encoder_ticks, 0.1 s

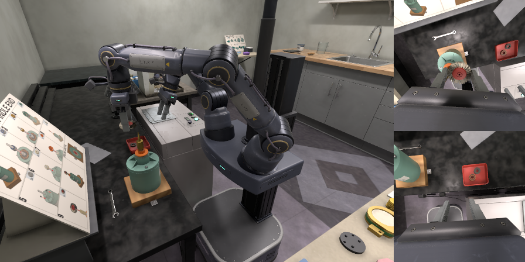R joints 87 41 123 134 -65 78 57, 335 -241 953, 38 0 -93, 0 -100 0, 48. L joints -32 49 7 50 -21 93 18, 522 -48 1040, 0 0 -100, -35 -94 0, 56. Torso joints 440. Base. Camera 609 622 1366, -41 -77 -49, -88 48 0
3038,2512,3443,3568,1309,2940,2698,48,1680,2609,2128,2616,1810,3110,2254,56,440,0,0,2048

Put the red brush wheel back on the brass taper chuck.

3038,2512,3443,3568,1309,2940,2698,48,1700,2538,2126,2692,1813,3104,2241,46,440,0,0,2048
